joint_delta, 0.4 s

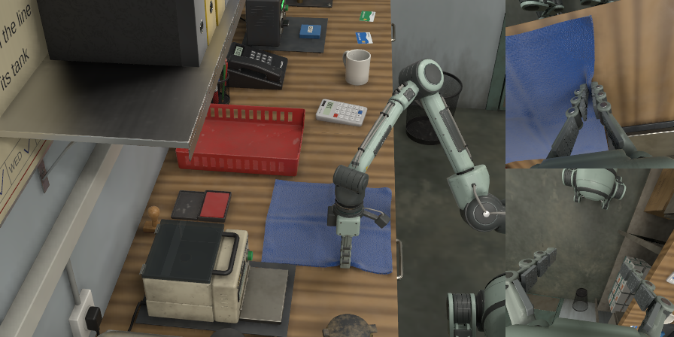R joints 148 4 -115 61 148 -105 52, 481 28 242, 0 0 -100, 0 100 0, 116. L joints 146 26 51 119 -136 -73 -63, -51 534 22, 0 0 -100, -100 -3 0, 8. Torso joints 174. Camera -1293 550 1256, 78 13 -61, 14 -99 -3

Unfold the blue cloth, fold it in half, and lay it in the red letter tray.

R500499500499500500500500 L500502502498502501501498
